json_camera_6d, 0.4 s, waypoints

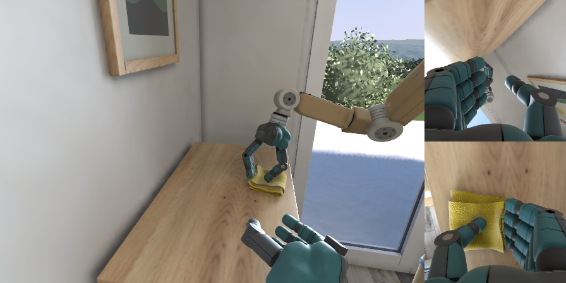R 170 107 874, -30 94 16, -92 -33 22, 35, tips 0 -32 180, 43 29 184, 14 29 184, -14 29 184, -43 29 184. L 114 188 496, -24 -16 96, -83 -48 -29, 40, tips 0 35 181, 43 -31 184, 14 -31 184, -14 -31 184, -43 -31 184. Camera 1423, 0 -93 -38
{"right": {"position": [0.170, 0.107, 0.874], "rotation": [-0.256, 0.085, -0.963, -0.920, -0.328, 0.216], "gripper": 0.035, "thumb": [0.000, -0.032, 0.180], "index": [0.043, 0.029, 0.184], "middle": [0.014, 0.029, 0.184], "ring": [-0.014, 0.029, 0.184], "little": [-0.043, 0.029, 0.184]}, "left": {"position": [0.114, 0.188, 0.496], "rotation": [-0.503, 0.864, 0.020, -0.831, -0.476, -0.288], "gripper": 0.040, "thumb": [0.000, 0.035, 0.181], "index": [0.043, -0.031, 0.184], "middle": [0.014, -0.031, 0.184], "ring": [-0.014, -0.031, 0.184], "little": [-0.043, -0.031, 0.184]}}

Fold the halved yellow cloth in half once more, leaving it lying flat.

{"right": {"position": [0.168, 0.108, 0.876], "rotation": [-0.256, 0.084, -0.963, -0.920, -0.326, 0.216], "gripper": 0.043, "thumb": [0.000, -0.037, 0.181], "index": [0.043, 0.032, 0.184], "middle": [0.014, 0.032, 0.184], "ring": [-0.014, 0.032, 0.184], "little": [-0.043, 0.032, 0.184]}, "left": {"position": [0.114, 0.188, 0.497], "rotation": [-0.502, 0.865, 0.022, -0.831, -0.475, -0.289], "gripper": 0.040, "thumb": [0.000, 0.035, 0.181], "index": [0.043, -0.031, 0.184], "middle": [0.014, -0.031, 0.184], "ring": [-0.014, -0.031, 0.184], "little": [-0.043, -0.031, 0.184]}}
